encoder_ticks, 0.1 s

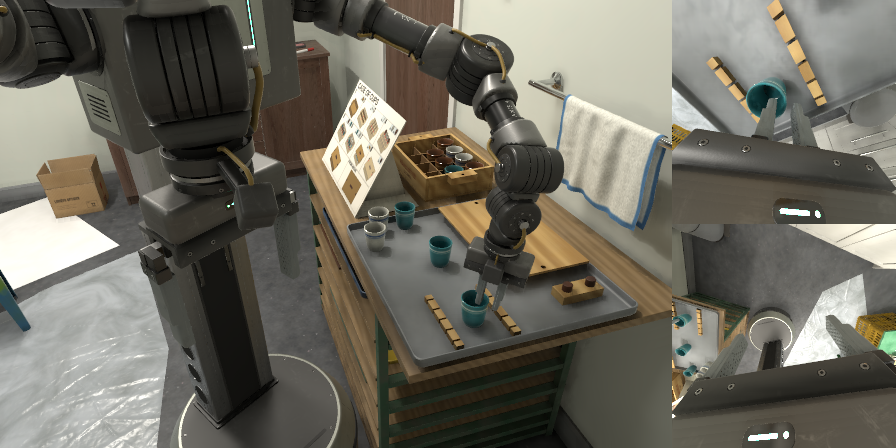R joints 114 34 -109 97 -83 19 151, 544 -276 430, 0 0 -100, 0 -100 0, 110. L joints 67 23 -99 62 -68 -6 53, 539 245 75, -10 -2 -100, 97 23 -10, 21. Torso joints 881. Base. Camera 863 -449 718, -62 58 -53, 71 70 -7
3342,2433,812,3152,1107,2262,3768,110,2815,2308,917,2758,1277,1984,2652,21,881,0,0,2048

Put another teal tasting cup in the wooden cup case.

3342,2433,812,3152,1107,2262,3768,110,2810,2306,915,2751,1284,1983,2647,21,881,0,0,2048
